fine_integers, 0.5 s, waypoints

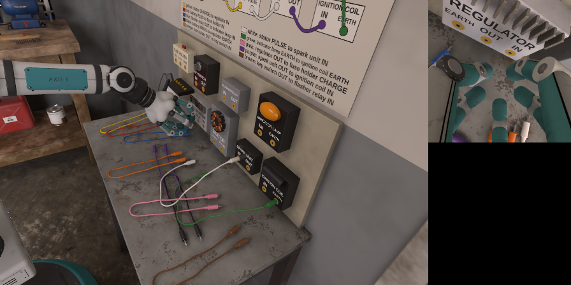R 690 -139 82, 67 -27 -69, -56 -80 -23, 34, tips 0 -26 147, 24 -7 146, 15 20 147, -15 20 147, -24 -8 146. Base. Camera 216 -711 553, 59 55 -59, 71 -70 5
68957,-13872,8219,26850,-9866,12323,3449,0,-2570,14689,2360,-745,14622,1463,2022,14668,-1471,2030,14689,-2366,-782,14645,0,0,0

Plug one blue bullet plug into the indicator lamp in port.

70760,-5810,6017,25880,-11430,11683,4613,0,-3104,14691,2961,-982,14629,1841,2547,14679,-1852,2470,14699,-2937,-917,14653,-15,12,-1
